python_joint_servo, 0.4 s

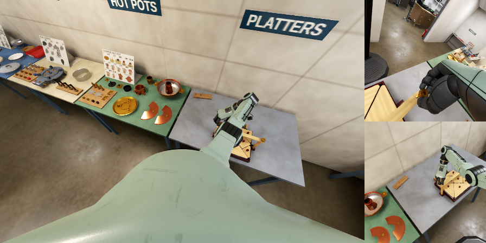R joints 39 49 38 29 -110 -127, 574 -297 1028, 0 0 -100, -4 100 0, 18, tips 20 36 149, 31 73 149, 8 73 149, -14 51 67. Torso joints 841. Base. Camera 99 -1 1807, 54 -1 -84, -1 -100 0
arm.servo_j([0.679, 0.847, 0.661, 0.504, -1.928, -2.215])
arm.gripper.move(0.018)
arm.move_thumb(0.020, 0.036, 0.149)
arm.move_index(0.031, 0.073, 0.149)
arm.move_middle(0.008, 0.073, 0.149)
arm.move_ring(-0.014, 0.051, 0.067)
torso.move(0.841)
base.move(0.000, 0.000, 0.000)

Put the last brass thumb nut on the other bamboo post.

arm.servo_j([0.679, 0.849, 0.646, 0.503, -1.916, -2.220])
arm.gripper.move(0.003)
arm.move_thumb(0.021, 0.051, 0.145)
arm.move_index(0.029, 0.065, 0.147)
arm.move_middle(0.008, 0.065, 0.145)
arm.move_ring(-0.014, 0.051, 0.068)
